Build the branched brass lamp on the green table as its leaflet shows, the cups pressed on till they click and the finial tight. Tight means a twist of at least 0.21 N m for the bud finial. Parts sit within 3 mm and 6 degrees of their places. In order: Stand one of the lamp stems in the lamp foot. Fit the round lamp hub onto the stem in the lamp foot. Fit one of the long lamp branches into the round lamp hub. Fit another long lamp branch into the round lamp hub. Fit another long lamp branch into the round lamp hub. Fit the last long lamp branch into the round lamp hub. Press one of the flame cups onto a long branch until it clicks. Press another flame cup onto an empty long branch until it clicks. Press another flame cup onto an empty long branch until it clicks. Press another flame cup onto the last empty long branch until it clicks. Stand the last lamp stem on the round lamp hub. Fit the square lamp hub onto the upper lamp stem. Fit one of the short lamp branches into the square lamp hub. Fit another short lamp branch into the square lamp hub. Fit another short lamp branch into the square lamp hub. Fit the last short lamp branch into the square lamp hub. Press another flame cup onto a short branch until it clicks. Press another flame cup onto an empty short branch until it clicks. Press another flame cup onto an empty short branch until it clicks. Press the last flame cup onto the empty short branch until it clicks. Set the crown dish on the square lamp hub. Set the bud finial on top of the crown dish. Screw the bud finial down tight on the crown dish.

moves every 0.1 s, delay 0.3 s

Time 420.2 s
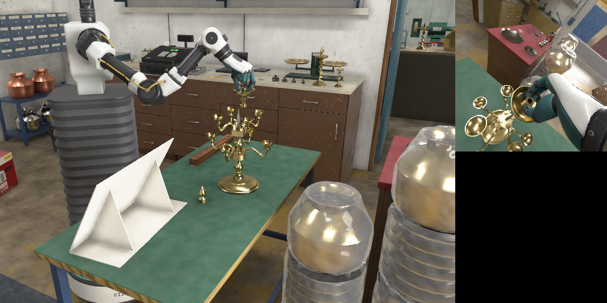C521 R514579615507599514597497475015t516531624i523562625m506560626r490543556l478542550e426583621

R488506509498500499500
R494508504
R499507499
R500507499
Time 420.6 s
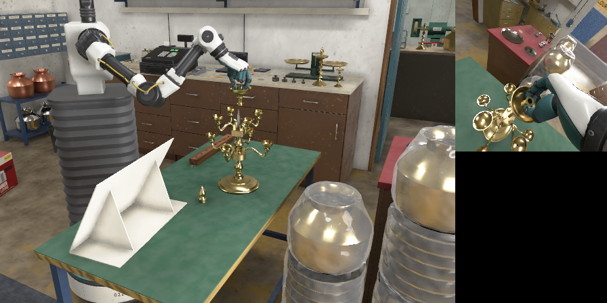C521 R510579619508599511597495475015t516531624i523562625m506560626r490543556l478542550e424586622

R499509500t501525490
R499514502
R498520501
R498524501
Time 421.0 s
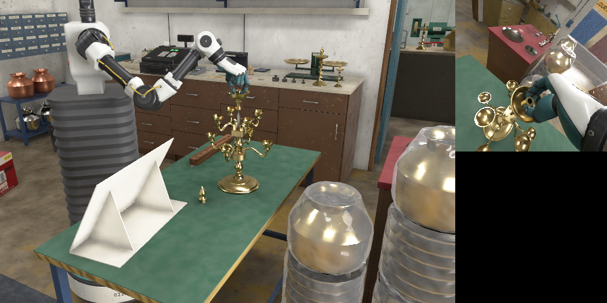C521 R509584619508599511597495475015t516531624i523562625m506560626r490543556l478542550e420590620

R498524501
R498519501
R498513501
R498509502
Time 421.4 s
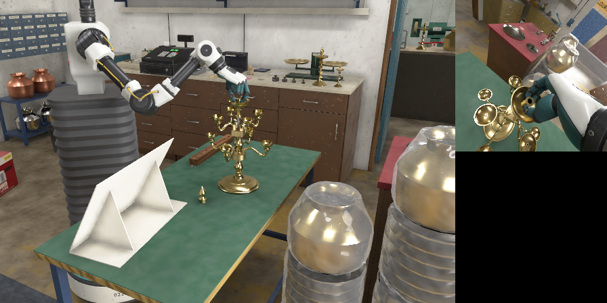C521 R509592619508599511597494475015t516531624i523561625m506560626r490543556l478542550e417593620

R498508502
R498509502
R498509501
hold
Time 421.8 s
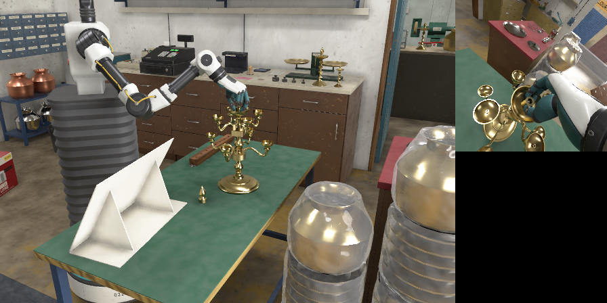C521 R509600619508599511597494475015t515532624i523562625m506561626r490543556l478542550e413597619

hold
R498498502
hold
Rt501519494i499490497m500487494
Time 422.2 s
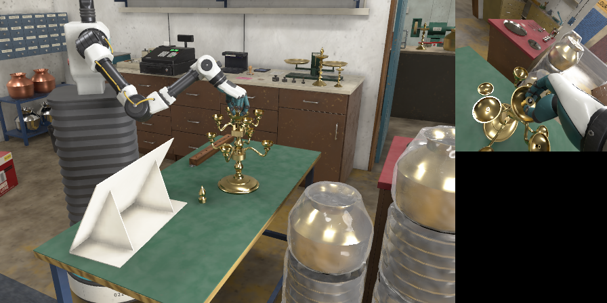C521 R509604619509599511597494475015t515532624i523562625m506561626r490543556l478542550e412598619

Rt500506498i500497499m500495498
Rt500499500i500501500m500501500
R499499502t500497500i499503500m500503500
Rt500495500i499505500m500505500
Rt500488500i500511499m500513499r500498504l500498504
Rt500491501i500510500m500513499l500499503
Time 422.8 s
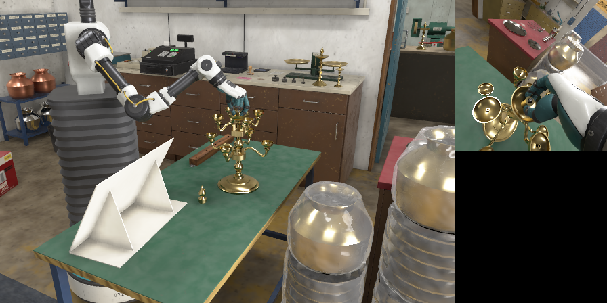C521 R509604619509599511597494475017t515530624i524563626m506562626r490543556l478542550e412598619

Ri500506500m501508499r500498507l501498506
Rt500499500m501501500r500500504l501499503
R498498500i500499500r500500504l500500502
Rm500499501r500500502l500500502
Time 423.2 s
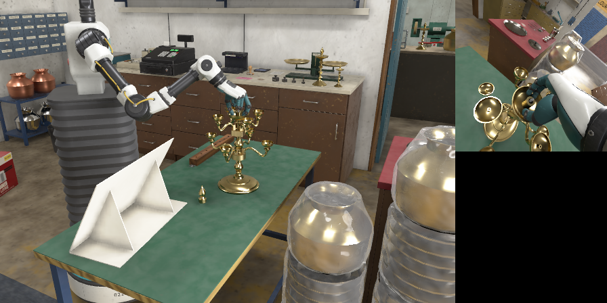C521 R509604620508599511597495475038t515521624i524574625m506574625r490541559l478540553e412598620

Rm500499500r500500502
Rr500500502
Rl500500502
Rr500499501
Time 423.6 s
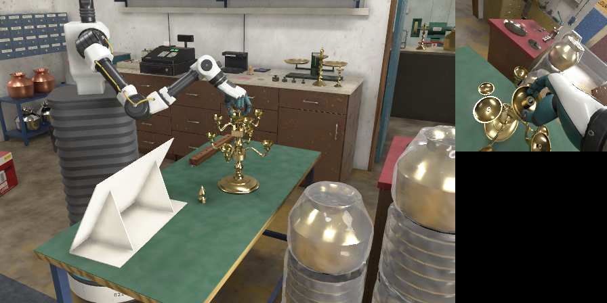C521 R509604620508599511597495475038t515521624i524573625m507574625r490541564l478540557e412598619

R499496501t500493500i500506500m500506500l501500501
R498487500i500507500m500507500
R497478496498500500500t500493500
R495481483492501499500
R493491469486502498500
R490499459481502499500
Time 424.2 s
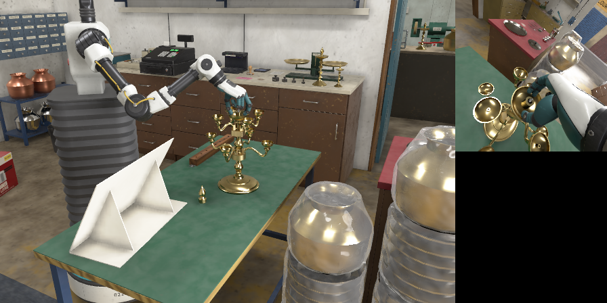C521 R509602620508599511597495475046t515517624i524578625m507578625r490540566l479540559e413598619

R488503456479502501500
R484511461479501504500
R480522467480501506500
R476534474485502509500
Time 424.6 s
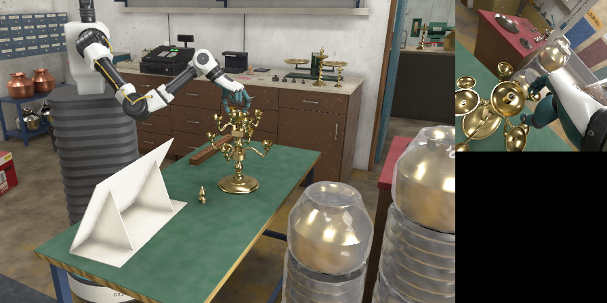C521 R506598604509599488596488475052t515513624i524580625m507580625r490540566l479540559e409596612

R473542478490503511500
R472546480494504511500
R471546480496506510500
R469545480497507510500
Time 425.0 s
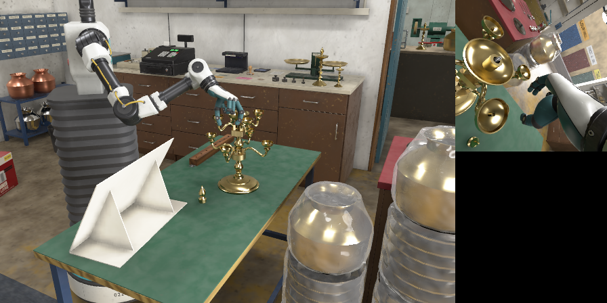C521 R498607591500594466597491476052t515513624i524580625m507580625r490540566l479540559e403599609

R469543480499509510500
R469542481500512507500
R471541484502515503500
R477539491505519497500
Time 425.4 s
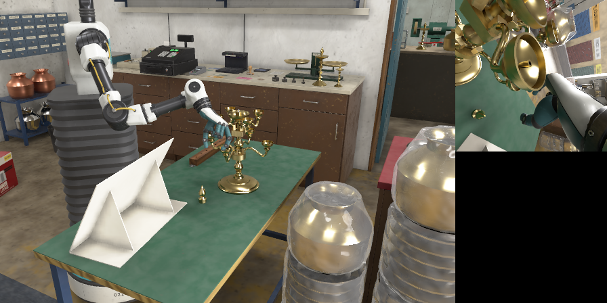C521 R485628582483590460595504468052t515513624i524580625m507580625r490540566l479540559e393602606

R484534499508522490500
R491528508510523485500
R497521513511522483500
R501516516511520482500
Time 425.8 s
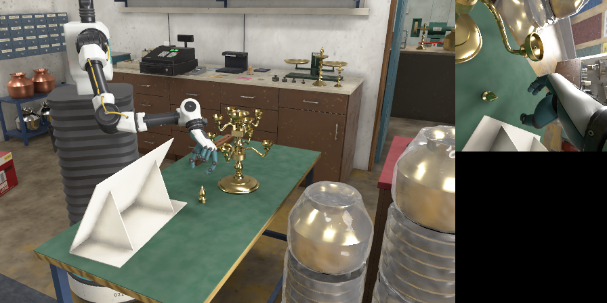C521 R472648575471592472583509445052t515513624i524580625m507580625r490540566l479540559e384605605

R502512515510518483500
R502510512508513488500
R501508508505508493500
R501504504502504497500
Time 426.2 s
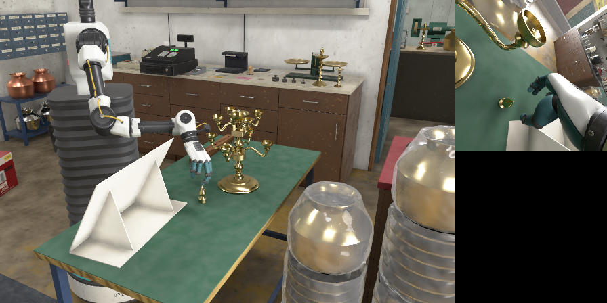C521 R472657580487599491566502425052t515513624i524580625m507580625r490540566l479540559e380607606

hold
hold
hold
R500511499500500499500
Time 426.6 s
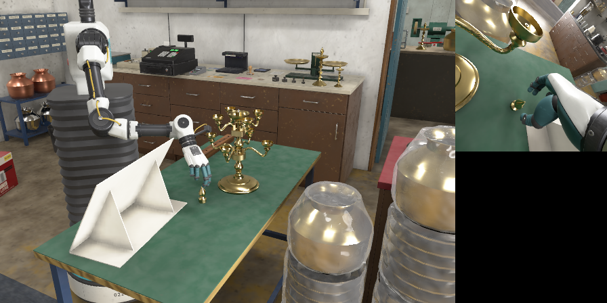C521 R473661584499600500555501416052t515513624i524580625m507580625r490540566l479540559e378609608

R501524499
R500533500
R500534501
R500530501
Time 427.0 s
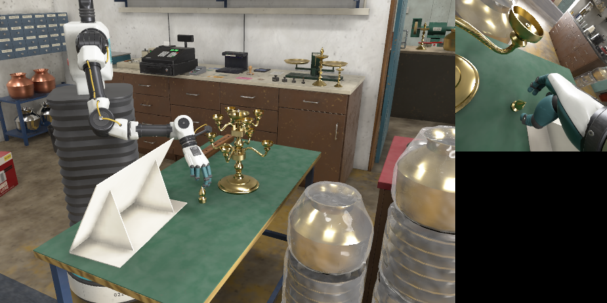C521 R473663584500600500555500416052t515513624i524580625m507580625r490540566l479540559e378610609

R500521501
R500510501
hold
hold
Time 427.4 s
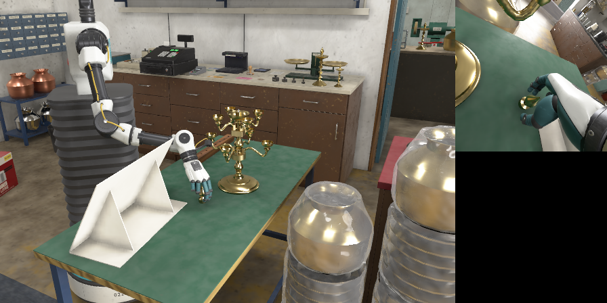C521 R473677583500600500555500416052t515513624i524580625m507580625r490540566l479540559e381613616

Rt500506500i500495500m500495500
hold
Ri500495500
Rt500504500i500495500m500495500
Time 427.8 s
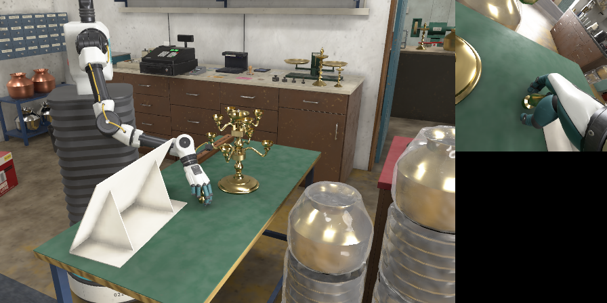C521 R474680583500600500555500416051t515514624i524579625m507580625r490540566l479540559e382614617

Rt500504500i500495500
Ri500495500m500495500
Rt500503500i500495500m500495500
Rt500504500i500495500
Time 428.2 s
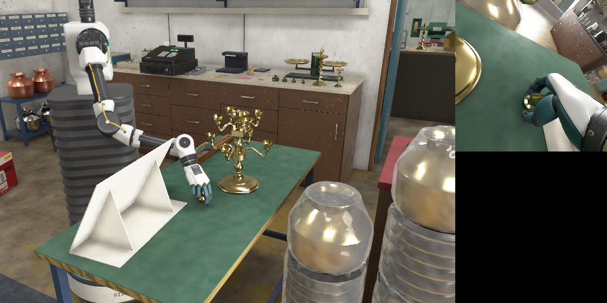C521 R474680583500600500555500416039t515519624i524574625m506574625r490540566l479540559e382614617

Ri500495500m500495500
Rt500504500i500495500m500495500
Rt500504500i500495500
Rt500504500i500500499m500495500
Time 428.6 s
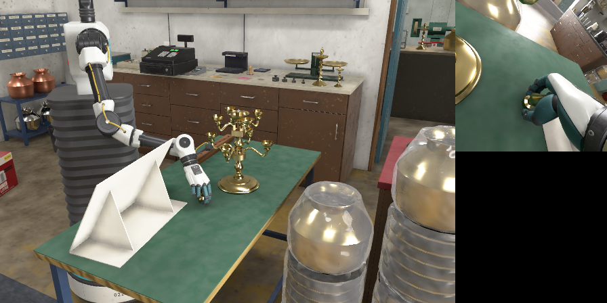C521 R474680583500600500555500416030t515523624i524568625m506568625r490540566l479540559e382614617

R499497501i500498499m500498499
R499489501t501511497i499494498m500495498r500500498l500500499
R499482500t501518495i498490498m499492496r500500497l500500497
R500484500t501520494i498490498m499491496
Ri498489497m499490496r500500497
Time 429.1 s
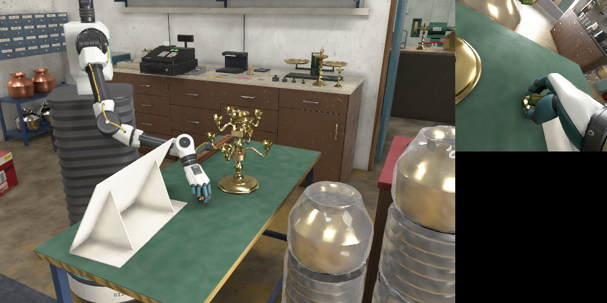C521 R474680583500600500554500416025t515526625i524566625m507564626r490540566l479540559e381614617

Rt502519494i499489497r500500497l501501498
Rl501501498
Rr500500497l501501498
Rl500500498
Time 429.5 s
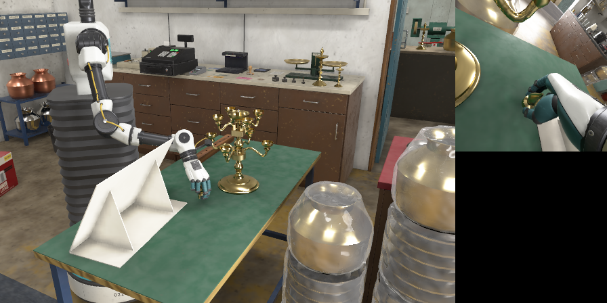C521 R473676583500600500555500416022t515527624i523564625m506564625r490540563l479540556e380613615

R500497501r500501497l500500498
hold
Rl500501498
hold
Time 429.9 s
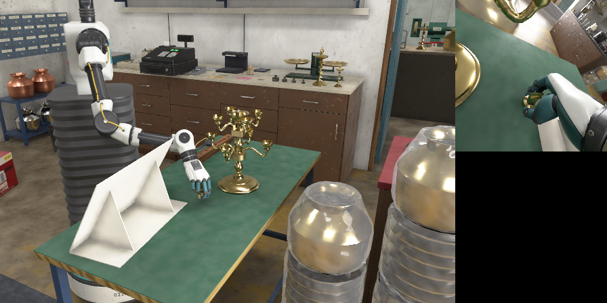C521 R474676583500600500555500416021t515528624i524564626m505563625r490540559l479541554e380613615

R500498500r499501499
hold
R501493496499499501500
R502485488497499503500r500501499
R504474479495498506500
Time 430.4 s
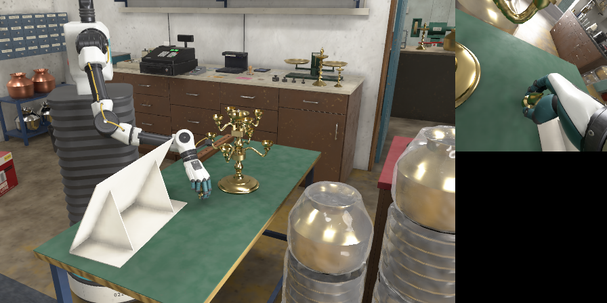C521 R474675583500600500555500416021t515528624i524564626m505563625r490541557l479541551e380613615

R504464471493498510500
R504457467492497511500
R503453465492497511500
R503451468492497511500
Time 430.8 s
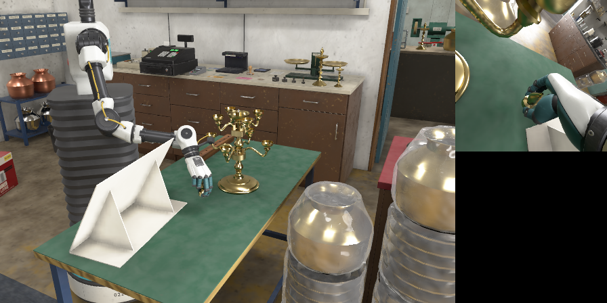C521 R475666574491599494557500418021t515528624i524564626m505563625r490542556l478542551e385609610

R505447472491496509500
R509445482492493507500
R515445496496490504500
R520448511500487502500
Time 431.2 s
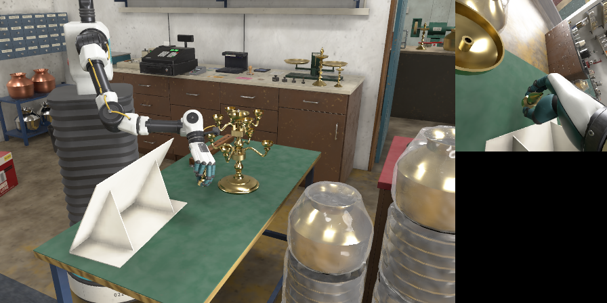C521 R476649561478596483560500420021t515528624i524564626m505563625r490542556l478542551e390603605

R522455524505485502500
R523462533508483501500
R523465536508481500500t501518494i497488496r500501499
R522467536508480500500
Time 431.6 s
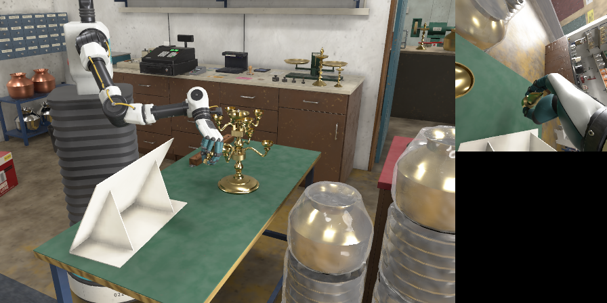C521 R483627561476594476572500431021t515528624i524564626m505563625r490542556l478542551e396596601

R521466536508479499500
R521467537507479498500
R520469539507478498500
R518472539508477498500
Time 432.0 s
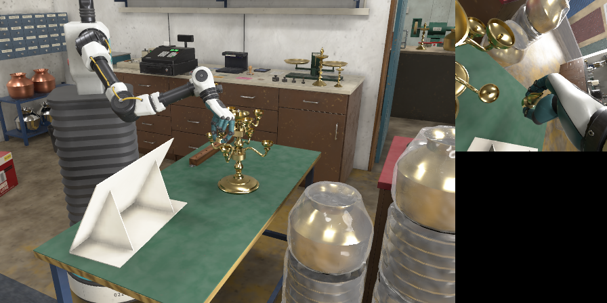C521 R493613576482596481589508455021t515528624i524564625m505563625r490543556l478542551e404592603

R516474539509476497500
R514478539511475498500
R513481538512474498500
R511483537513475497500
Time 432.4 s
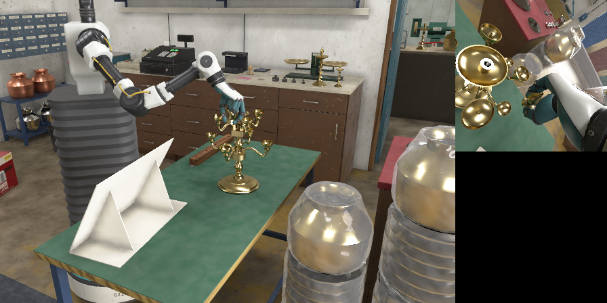C521 R504600594491599488599508492021t515528624i524564625m505563625r490543556l478542551e413588608

R509485535513476496500
R507489528511480496500
R504494519507487497500
R501497511504493498500
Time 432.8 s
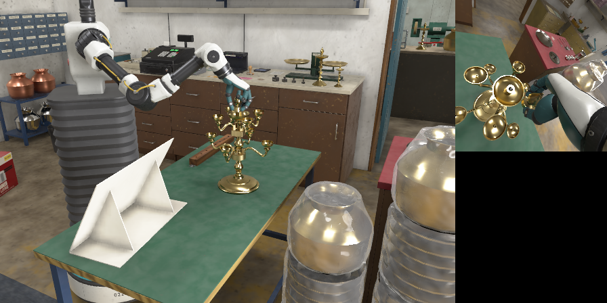C521 R509594608496600501597503526021t515528624i524564625m505563625r490543556l478542551e418584610

R500497505502497499500
Rt501519495m501492497
hold
hold
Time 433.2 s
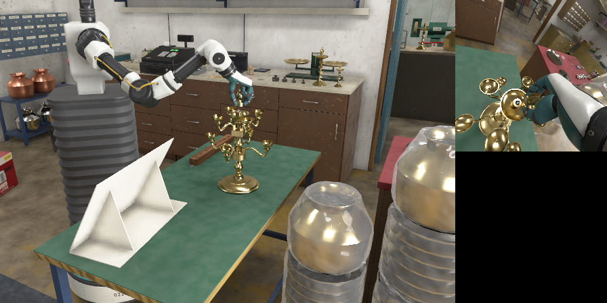C521 R511592616499599510590496543021t515528624i524564625m505563625r490543556l478542551e421581611

hold
hold
R497498501
hold
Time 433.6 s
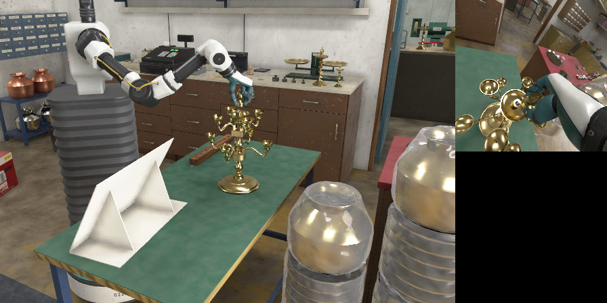C521 R511592616499599510590496543021t514527624i524564625m506563625r490543556l478542551e421581611

hold
hold
R493497508499500501500
R489497514
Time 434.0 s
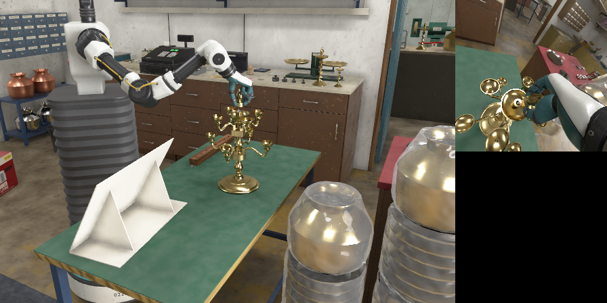C521 R511593616499599510590496543021t514527624i524564625m506563625r490543556l478542551e420582611

R493503512
R500508505499500500500
R503508501
R502505500t503519494m500492497
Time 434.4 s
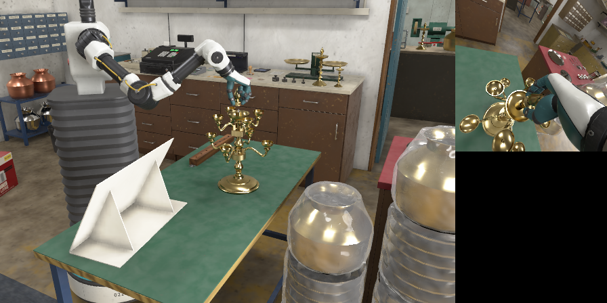C521 R509593619498600509590498543021t514527624i524564625m506563625r490543556l478542551e419583611

R500503500
R499502501
R498502501
R498503501
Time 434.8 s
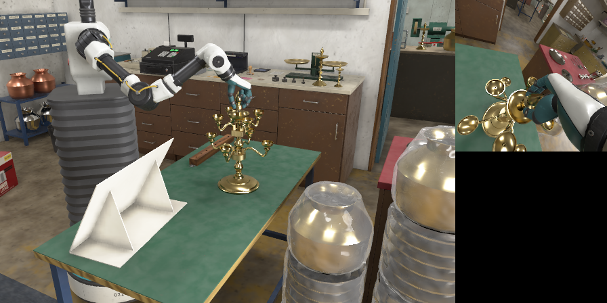C521 R510597619498600509590498543021t514527624i524564625m506563625r490543556l478542551e419585612

hold
R498499501
hold
hold
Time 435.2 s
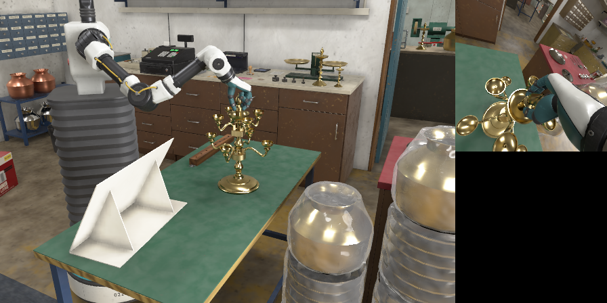C521 R510598619498600509590498543021t515528624i524564625m506563625r490543556l478542551e419586612

R498499501500509501500t503517495i498489496m500493497
R498499501500520501500t502515496i498490497m500493498
R498499501500532500500m500494498
R498499500500540500500t503514496
R498499500499546500500t503513497i498490497
R498499501499550500500i498491497m500494498
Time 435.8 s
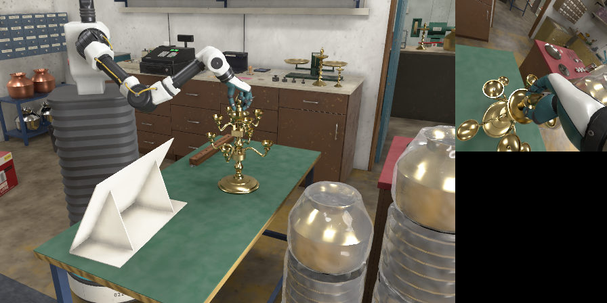C521 R510598619499600509597499524021t514528624i524564625m506563625r490543556l478542551e417590614

R498499501499552500500m500495498
R498499501500552501500
R498499501500551501500m500496499
R498499501499551501500t501513497
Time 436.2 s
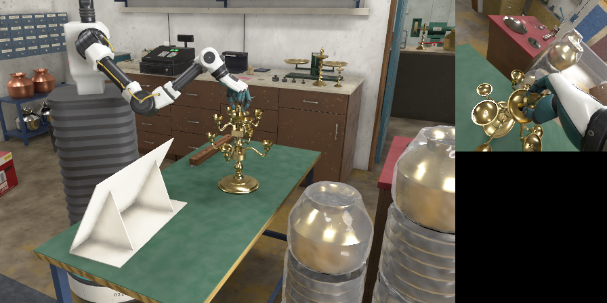C521 R510598619505600508594498466022t515527624i524564625m506563625r490543556l478542551e418596625

R498499501499549501500
R499499501499545500500
R499499500499537500500
R498499500499526501500
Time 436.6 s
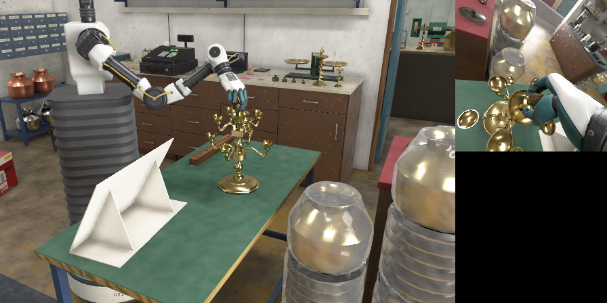C521 R510598619508600504545499411022t515526624i523564625m506563625r490543556l478542551e426593645

R498499500499514501500
hold
Rt504514497i499493499
hold
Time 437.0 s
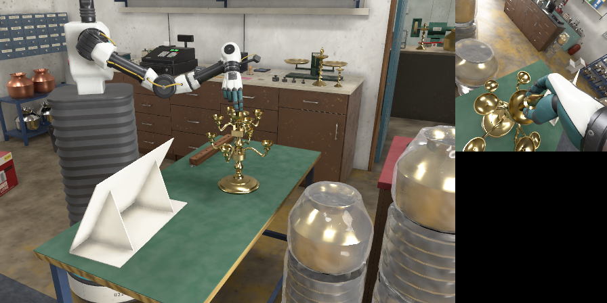C521 R510598619508600498493499400022t514526624i523563625m506563625r490543556l478542551e434583653

Rt503510498i499495499m500497499
Rt500504499i499498499m500499500
Rt499499500i500501499m500501500
Rt499497500i500503500m500504500
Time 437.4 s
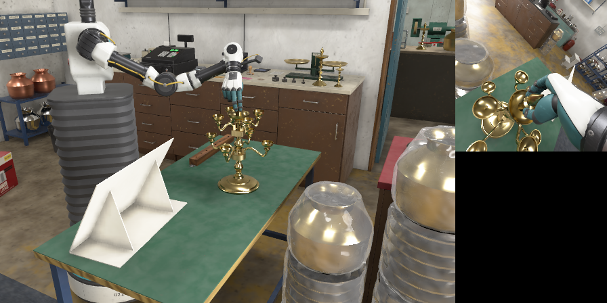C521 R509598619508600497488498401022t514526624i523563626m506563625r490543556l478542551e434581653

Rt500496500i500505500m500506500
Rt500490499i500512500m500513500r500498504l500500503
Rt501491499i500510500l500499503
Rt501496500r500498507l501498506
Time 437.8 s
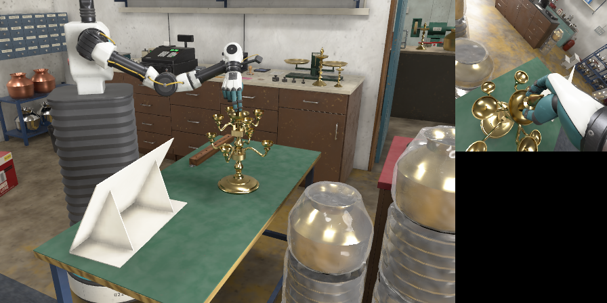C521 R509599619508600497488498401026t514523625i523565625m506564625r490543556l478542551e434582653

Rt501501500l500498504
Rr500500504l500500503
Rr500500502l500500502
Rr500500502
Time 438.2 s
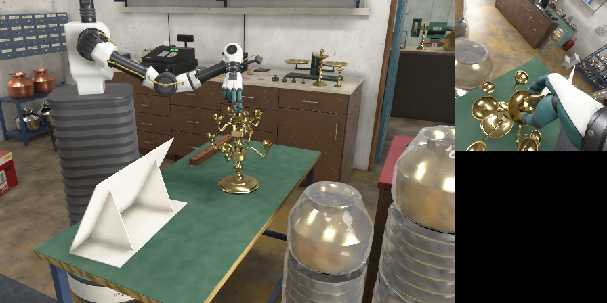C521 R509599619508600497489498401046t514515624i523576625m506576625r490541560l478540555e434582653

R499498501500499499500r500500502
R499498501500491499500l500500501
R499498500500480500500
R499498500500469500500
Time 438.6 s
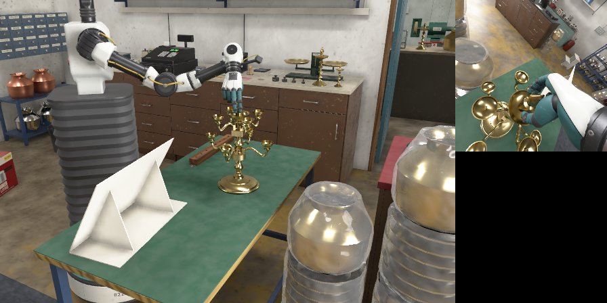C521 R510599619508600497489498401044t515517624i523576625m506577625r490540565l478539558e434582653

R499498500500460500500
R499498501500453501500
R499498501500450501500
R499498501499449501500
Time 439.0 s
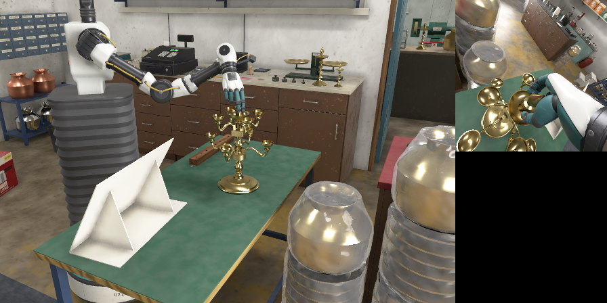C521 R510599619508600500523498403044t515517624i523576625m506577625r490541566l478540559e430588650

R499498501499449501500
R499498501499448501500
R499498502499448501500
R499498502499449501500
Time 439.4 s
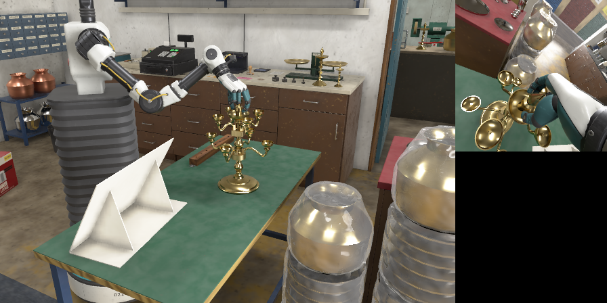C521 R510599619504600504582499443044t515517624i523576625m506577625r490541566l478540559e422596636

R499498501499449500500
R498497501499450500500
R498497501499451499500
R499497501500453499500
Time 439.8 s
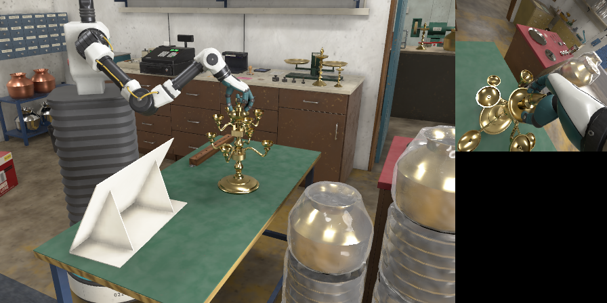C521 R510599619499600502599500516044t515517624i523576625m506577625r490541566l478540559e418592619

R499497500500456499500
R499498501500465499500
R498498501500474500500
R498498501500486500500
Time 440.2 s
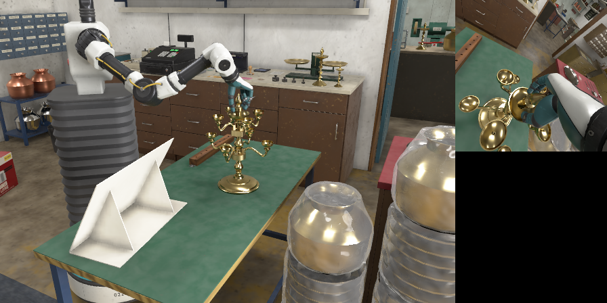C521 R510599619499600500558500582044t515517624i523576625m506577625r490541566l478540559e426578617

R498497501
hold
hold
R498498501
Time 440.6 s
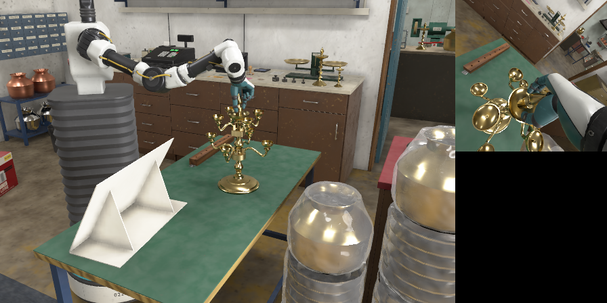C521 R510599619500600501536500593044t515517624i523576625m506577625r490541566l478540559e432571620

hold
Rt500505500i500495500m500495500
hold
Rm500495500
Rt500503500i500495500m500495500
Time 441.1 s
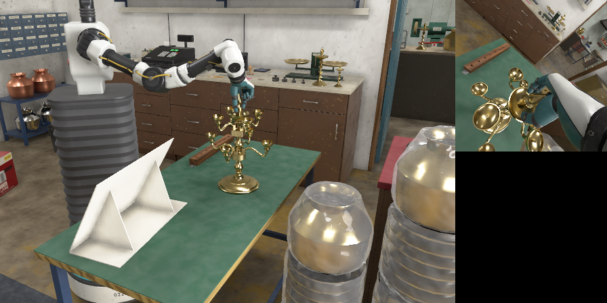C521 R510599619500600500537500593044t515517624i523576625m506577625r490541566l478540559e432571620

Rt500503500m500495500
Rt500503500i500495500m500495500
Rt500503500i500495500m500495500
Rt500503500i500498500m500495500
